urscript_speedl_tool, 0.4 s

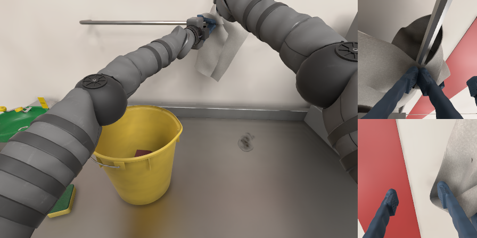R 168 -49 805, 6 -12 99, 0 99 12, 72. L 134 50 790, 54 -16 83, -9 -99 -13, 0. Head 3 33. Camera 567, 0 55 84, 100 0 0

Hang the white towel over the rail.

speedl(in_tool([0.089, -0.052, -0.157, -0.16, 0.02, -0.02]), a=5) # right
rq_move(107) # right
speedl(in_tool([-0.001, 0.000, 0.002, 0.00, 0.00, 0.00]), a=5) # left
rq_move(255) # left
set_head([0.00, 0.00])
